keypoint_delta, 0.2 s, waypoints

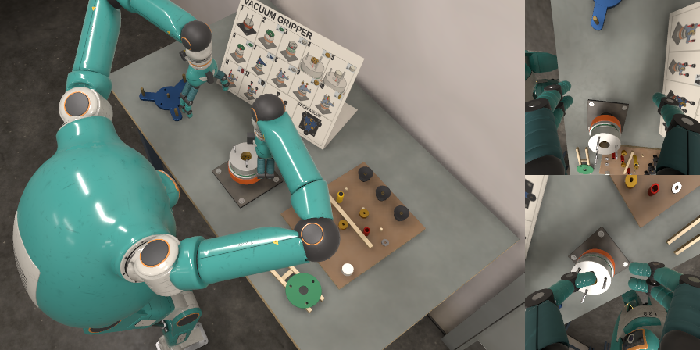R 1 1119 701, -3 100 6, 0 6 -100, 41, tips 0 -30 130, 12 28 130, -12 28 130. L -161 1115 907, 0 100 0, 77 0 64, 116, tips 0 67 145, 12 -66 147, -12 -66 146. Base. Camera 1284, 0 86 51, 100 0 0

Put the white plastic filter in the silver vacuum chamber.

R556507436502500498501500507t500500500i500500500m500500500 L500498500504500503497500497t500500500i500500500m500500501 B500500500
